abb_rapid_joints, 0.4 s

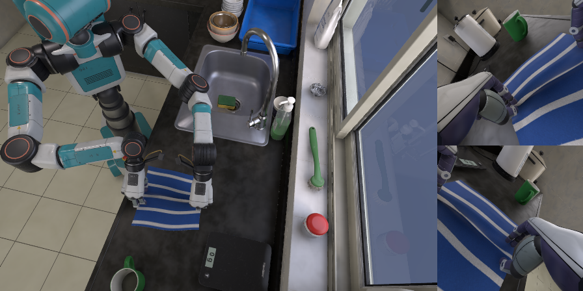R joints 91 23 -89 94 47 -100 106, 615 -62 816, 0 0 -100, 79 -62 0, 33, tips 15 24 122, 23 72 123, 6 72 123, -9 32 78, -18 33 70. L joints 79 20 -55 57 65 -65 -11, 745 89 816, 0 0 -100, -79 62 0, 0, tips 15 -38 123, 22 -50 120, 6 -49 124, -8 -29 64, -17 -31 57. Torso joints 267. Camera 1000 -19 1721, -40 29 -87, 54 84 3
T_ROB_R: MoveAbsJ [91.1,22.5,-88.7,93.6,47.4,-100.2,106.4], vmax, fine, tool0;
T_ROB_R: g_MoveTo 33.4;
T_ROB_R: Set_thumb [15.3,23.8,121.7];
T_ROB_R: Set_index [23.5,72.4,122.7];
T_ROB_R: Set_middle [6.2,72.1,122.6];
T_ROB_R: Set_ring [-8.6,31.8,78.5];
T_ROB_R: Set_little [-18.5,32.6,70.2];
T_ROB_L: MoveAbsJ [78.5,20.1,-55.3,57.3,65.1,-64.5,-10.7], vmax, fine, tool0;
T_ROB_L: g_MoveTo 0.0;
T_ROB_L: Set_thumb [14.7,-38.1,122.7];
T_ROB_L: Set_index [22.1,-50.1,119.6];
T_ROB_L: Set_middle [5.9,-48.9,123.5];
T_ROB_L: Set_ring [-7.7,-28.8,64.5];
T_ROB_L: Set_little [-16.7,-31.0,56.7];
Set_torso [266.6];

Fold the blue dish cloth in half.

T_ROB_R: MoveAbsJ [91.1,22.4,-88.5,94.0,47.5,-100.7,106.6], vmax, fine, tool0;
T_ROB_R: g_MoveTo 34.0;
T_ROB_R: Set_thumb [15.4,23.4,121.8];
T_ROB_R: Set_index [23.5,72.5,122.7];
T_ROB_R: Set_middle [6.2,72.5,122.7];
T_ROB_R: Set_ring [-8.6,31.5,78.4];
T_ROB_R: Set_little [-18.1,32.4,70.5];
T_ROB_L: MoveAbsJ [78.2,19.9,-55.4,56.7,65.2,-64.1,-11.1], vmax, fine, tool0;
T_ROB_L: Set_thumb [18.4,-64.1,110.0];
T_ROB_L: Set_index [20.7,-41.9,116.4];
T_ROB_L: Set_middle [4.6,-36.0,116.3];
T_ROB_L: Set_ring [-8.7,-29.3,63.3];
T_ROB_L: Set_little [-16.5,-30.3,58.1];
